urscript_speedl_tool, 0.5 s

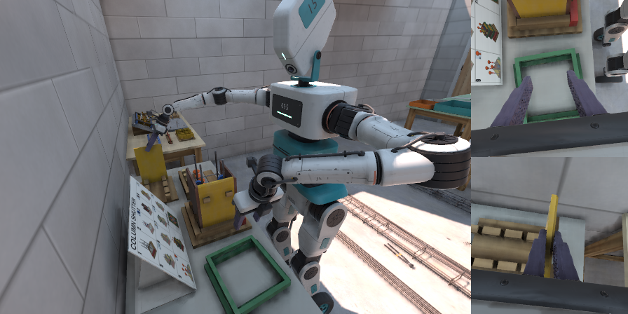R -523 484 1137, -54 81 -23, -40 0 92, 12. L 20 479 520, -20 91 37, 88 0 47, 60. Base. Camera 1439, -1 44 90, 100 3 0

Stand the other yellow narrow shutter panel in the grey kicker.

speedl(in_tool([0.055, -0.001, -0.099, 0.00, 0.00, 0.00]), a=5) # right
rq_move(255) # right
speedl(in_tool([0.000, 0.000, 0.000, 0.00, 0.00, 0.00]), a=5) # left
rq_move(136) # left
set_base([0.000, 0.000, 0.000])
